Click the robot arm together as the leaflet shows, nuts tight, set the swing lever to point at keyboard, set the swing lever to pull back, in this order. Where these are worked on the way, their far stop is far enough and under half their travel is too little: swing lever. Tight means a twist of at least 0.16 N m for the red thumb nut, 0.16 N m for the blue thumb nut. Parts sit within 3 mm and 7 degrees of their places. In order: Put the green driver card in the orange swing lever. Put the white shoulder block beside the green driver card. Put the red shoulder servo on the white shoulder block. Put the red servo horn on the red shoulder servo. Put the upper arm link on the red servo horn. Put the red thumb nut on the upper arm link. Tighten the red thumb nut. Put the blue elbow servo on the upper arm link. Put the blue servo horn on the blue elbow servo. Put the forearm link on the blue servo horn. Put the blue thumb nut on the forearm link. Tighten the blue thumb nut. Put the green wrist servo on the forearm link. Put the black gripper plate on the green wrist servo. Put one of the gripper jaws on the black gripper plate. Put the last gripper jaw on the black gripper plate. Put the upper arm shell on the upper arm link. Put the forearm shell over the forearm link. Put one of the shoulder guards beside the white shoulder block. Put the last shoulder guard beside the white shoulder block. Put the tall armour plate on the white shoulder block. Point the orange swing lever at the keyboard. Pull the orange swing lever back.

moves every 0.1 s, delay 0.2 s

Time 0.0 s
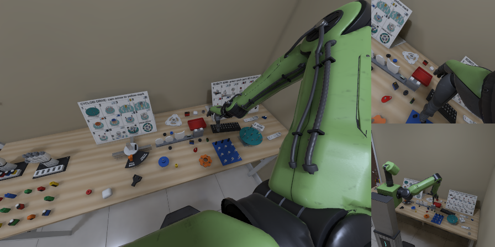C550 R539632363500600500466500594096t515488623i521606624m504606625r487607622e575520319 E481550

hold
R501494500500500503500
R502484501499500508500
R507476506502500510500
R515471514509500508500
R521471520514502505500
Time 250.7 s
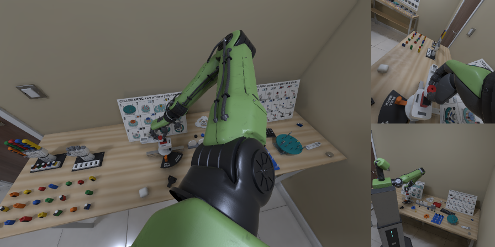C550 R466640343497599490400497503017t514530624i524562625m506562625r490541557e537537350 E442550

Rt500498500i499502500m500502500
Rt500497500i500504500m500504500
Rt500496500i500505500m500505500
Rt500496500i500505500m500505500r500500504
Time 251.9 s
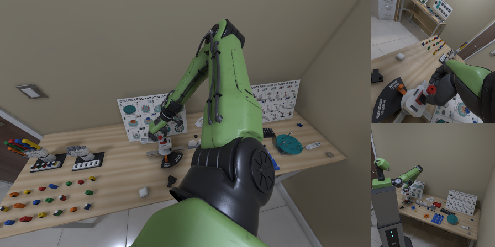C550 R466640343502599510413507452029t515524624i523569625m506568625r490540565e524530351 E442550

Rt500499500i500497500m500495500
R501500500500500500500i500497500m500495500
Ri500497500m500495500
Ri500497500m500500499
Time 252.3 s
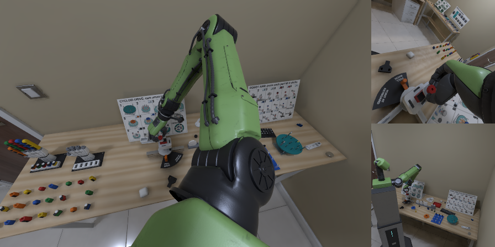C550 R466640343502599512418508444023t515526624i523565625m506563626r490540566e522529351 E442550

R500500500i500497500
Ri500496500
Rt500501500i500501500
Rt500506499i500499499m500497499r500501499
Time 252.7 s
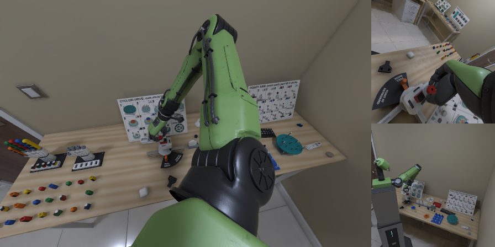C550 R466640343502599512418509444023t515525624i524562625m506563625r490540566e522529351 E442550

Rt501511498i499496499m500495499r500500497
Rt501513497i499494498m500493498
Ri499494498r500500497
R500500500500502500500t501512497i499493498m500493498r500500497
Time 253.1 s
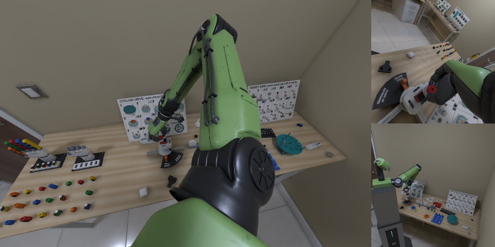C550 R466640343502599512418509444018t515529624i523562625m506562625r490540563e522529351 E442550

R500500500497512501500r500500497
R500500501494523501500r500500497
R500500502492529502500r500500497
R500500502491530503500
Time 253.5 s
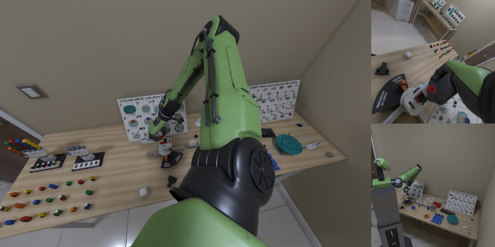C550 R466640343503600508409506458017t514529624i523561625m506561625r490540560e526530351 E442550

R501500502489529504500m500493497r500501498
R501500503488526504500
R501500502492516502500
R500500500497506501500t502509498i499495499m500495498r500501499
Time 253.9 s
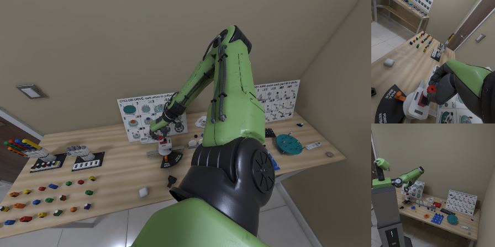C550 R466640344498600492400498498017t514529624i523561625m506561625r490541557e536536351 E442550

Rt500503499i500498499m500498499r499500500
R500500500t500499500i500501500m500501500r500499501
Rt500498500i500502500m500502500r500499501
Rt500497500i500504500m500503500
Rt500496500i500504500m500504500
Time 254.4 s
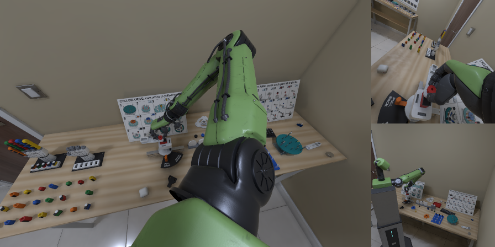C550 R466640344497599490400497503021t514527624i524563625m506563625r490541557e538537351 E442550

Ri500505500m500506500r500500504
Rt501499500i500504500r500499506
Ri500503500r500499506
Rr500500504
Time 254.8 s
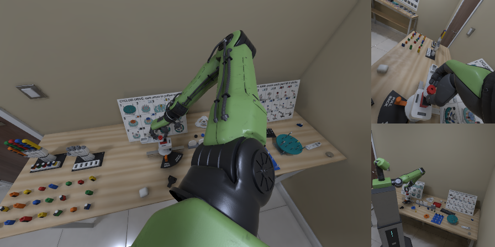C550 R466640344497599490400497503030t515524624i524568625m507569625r490540561e538537350 E442550

R500500499501497499500r500501503
R500500498507483497500
R499500497514468496500r500500501
R498499497516459496500
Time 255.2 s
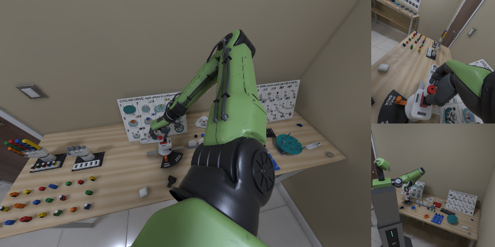C550 R466640343499600493400499493031t515524624i524570625m507570625r490540566e535536351 E442550

R499499497513458497500t500503500i500496500m500496500
R500500498507473498500m500495500
R500500499503490499500t500503501i500495500m500495500
Rt500503501i500495500m500495500
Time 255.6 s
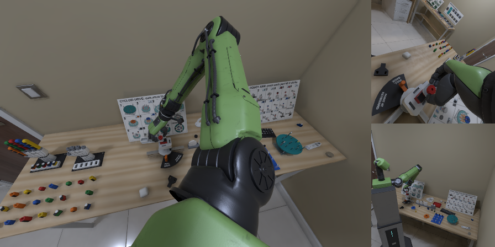C550 R466640343502599512417508445026t515526624i524567625m506566625r490540566e523529351 E442550

R501500500500500500500t500504500i500495500m500495500
Rt500506500i500495500m500495500
Rt500504499i500499500m500498499
R500500500t500509498i499497499m500496498r500500498
